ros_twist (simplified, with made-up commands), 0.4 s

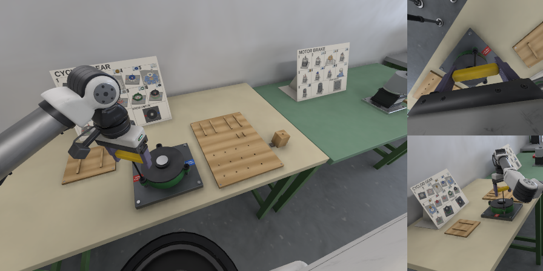R 567 68 160, 0 1 -100, 56 83 1, 84. Base. Camera 246 -27 535, 66 -24 -72, -34 -94 0

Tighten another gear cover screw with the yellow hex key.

twist: {linear: {x: -0.001, y: -0.002, z: 0.006}, angular: {x: -0.01, y: -0.02, z: 2.09}}
gripper: {position: 0.074}
cmd_vel: {linear: {x: 0.000, y: 0.000}, angular: {z: 0.000}}
